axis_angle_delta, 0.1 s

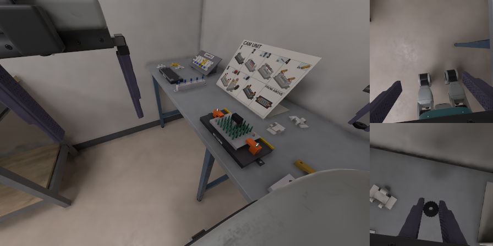R 158 -742 103, 1 -21 -98, -100 -6 0, 31. L 371 31 248, 0 0 -100, 0 -100 0, 128. Base. Head -26 43. Camera 144 -36 404, 66 -32 -68, -44 -90 0

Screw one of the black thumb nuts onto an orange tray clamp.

right position: 2.0 3.2 0.5; rotation: 0.09 0.07 0.99 5.0; gripper: 0.0
left position: 0.0 0.0 0.0
head: 0.2 0.0
